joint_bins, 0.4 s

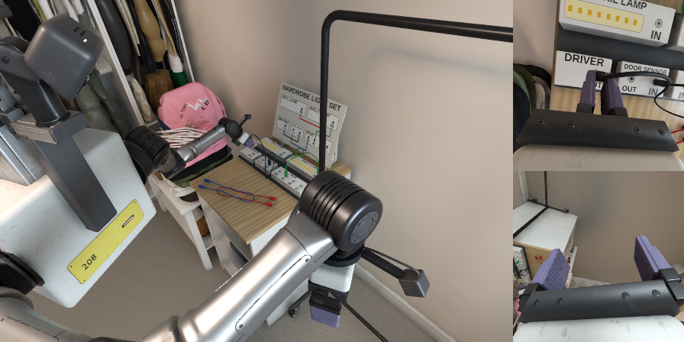R joints 97 4 -71 61 -94 110 -122, 603 13 496, 0 0 -100, 0 -100 0, 94. L joints -37 31 74 78 47 -61 -7, 20 846 119, 27 49 -83, 87 -49 -1, 12. Torso joints 530. Base. Camera 639 -239 937, -38 68 -63, 91 40 -12

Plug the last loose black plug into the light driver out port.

128 128 128 128 128 128 128 255 129 127 128 128 126 130 130 0 128 128 128 128
